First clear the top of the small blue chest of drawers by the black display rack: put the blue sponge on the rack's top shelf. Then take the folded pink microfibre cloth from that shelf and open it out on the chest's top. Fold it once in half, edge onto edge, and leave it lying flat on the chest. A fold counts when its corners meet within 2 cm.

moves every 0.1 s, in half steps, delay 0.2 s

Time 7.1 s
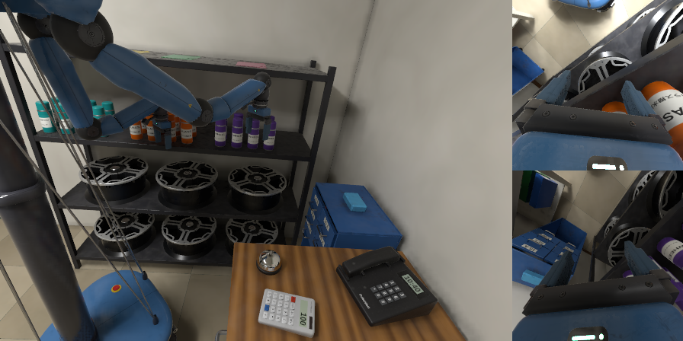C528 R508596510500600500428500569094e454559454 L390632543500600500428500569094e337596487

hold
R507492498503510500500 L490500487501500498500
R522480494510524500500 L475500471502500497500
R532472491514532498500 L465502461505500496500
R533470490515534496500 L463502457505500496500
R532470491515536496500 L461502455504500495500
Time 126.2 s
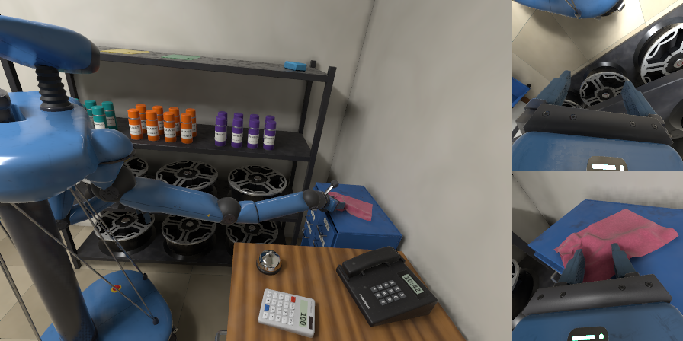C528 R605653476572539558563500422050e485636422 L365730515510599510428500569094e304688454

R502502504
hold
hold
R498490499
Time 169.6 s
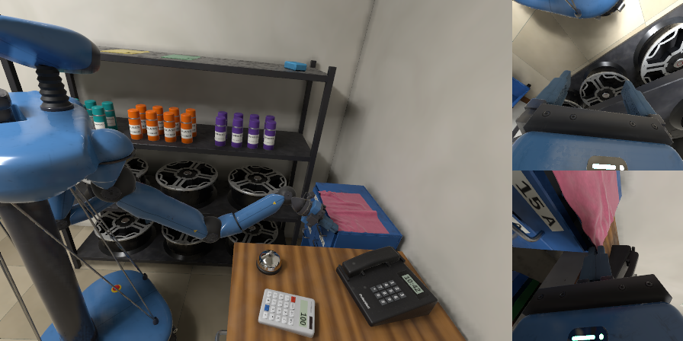C528 R592656432587541472539409488002e470660424 L365730515510599510428500569094e304688454

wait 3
R500484503497496500500
R502470504492492501500
R510462507484484501500
R519458512478476499500
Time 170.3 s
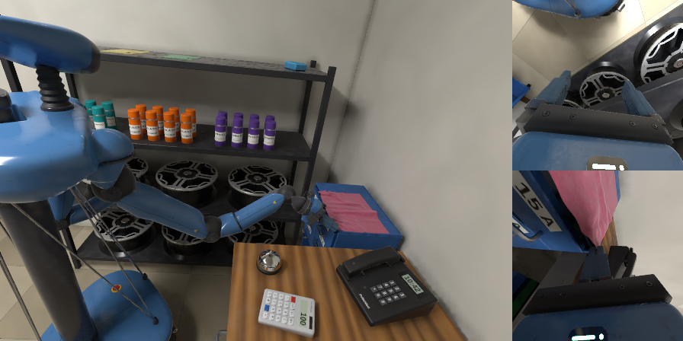C528 R592653432588540473540409492002e471660424 L365730515510599510428500569094e304688454

R535454517468464499500
R552452521461456498500
R561452526458454496500
R561452529455456493500
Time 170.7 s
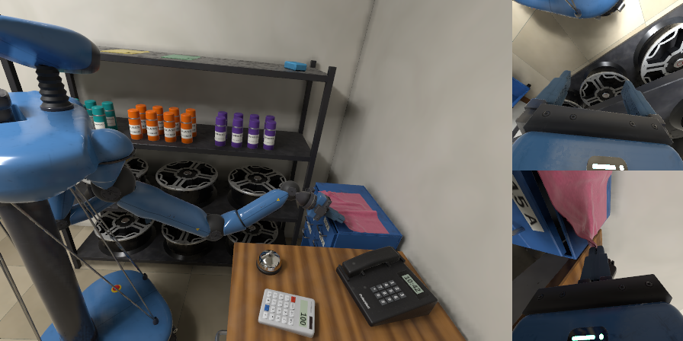C528 R598644435592536484538409517002e473657423 L365730515510599510428500569094e304688454

R562454534450460490500
R560454543447462487500
R555456549444464488500
R546460552442466487500
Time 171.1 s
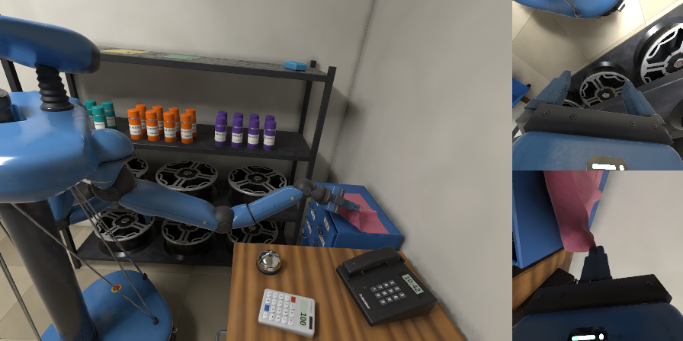C528 R611634442596529502522422558002e481645421 L365730515510599510428500569094e304688454

R525466556438468486500
R507470563434468485500
R494474571428470483500
R488476576423470482500
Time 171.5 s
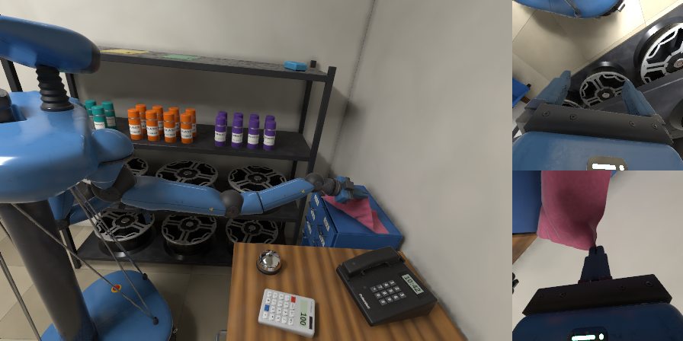C528 R620626454596523514497456590002e487629424 L365730515510599510428500569094e304688454

R485484576422470481500
R483494572424470481500
R478512569427470477500
R475526566426468475500
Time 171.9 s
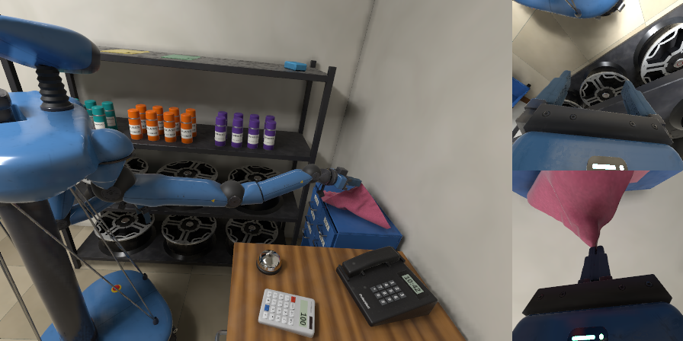C528 R617622470595522523473513596002e487623430 L365730515510599510428500569094e304688454

R472540564426470475500
R471544561430472473500
R471546555436474475500
R470544550442478477500
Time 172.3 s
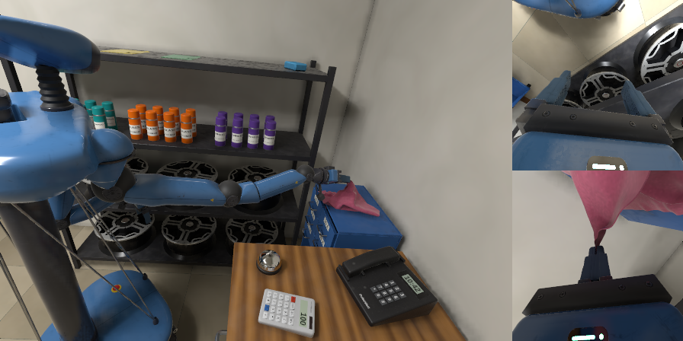C528 R612629485592521533462565566002e485626434 L365730515509599510428500569094e304688454

R469540544447480477500
R470540543451482478500
R471540538456486479500
R471540531462488484500
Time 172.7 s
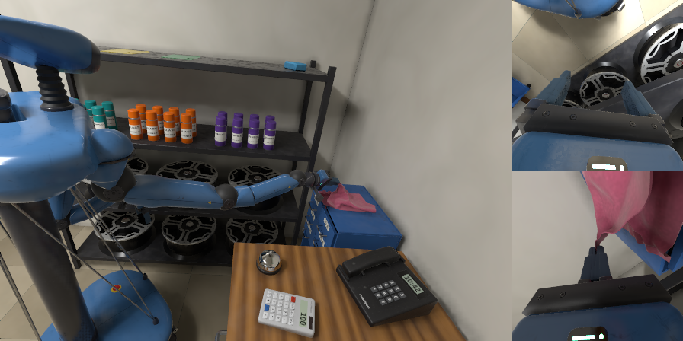C528 R605639497590520540470593520002e480634438 L365730515510599510428500569094e304688454

R481522518477492490500
hold
R500500500
hold
